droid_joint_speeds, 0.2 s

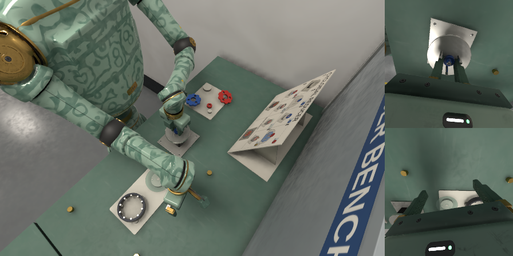R joints 30 -10 14 89 103 148 105, 473 -260 113, 0 0 -100, 0 -100 0, 110. L joints 44 6 -73 95 84 -125 17, 337 -27 86, 0 0 -100, 97 -23 0, 25. Torso joints 438. Base. Camera 582 -405 806, -22 49 -84, 91 41 -1

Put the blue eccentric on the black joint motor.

[0.00, 0.00, 0.00, 0.00, 0.00, 0.00, 0.00, 0.00, 0.00, 0.00, 0.00, 0.00, 0.00, 0.00, 0.00, 0.85, 0.000, 0.000, 0.000, 0.00]
